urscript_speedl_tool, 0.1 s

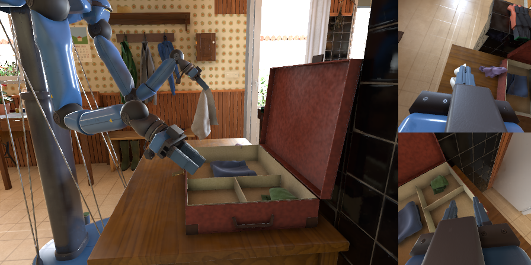R -13 223 542, 76 57 -31, -38 0 -93, 40. L 36 56 1244, 68 73 10, 15 0 -99, 2. Base. Camera 388, -1 24 97, 100 2 0

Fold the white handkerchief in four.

speedl(in_tool([0.000, 0.000, 0.000, 0.00, 0.00, 0.00]), a=5) # right
rq_move(147) # right
speedl(in_tool([-0.097, 0.028, -0.133, -0.02, 0.11, 0.04]), a=5) # left
rq_move(255) # left
set_base([0.000, 0.000, 0.00])
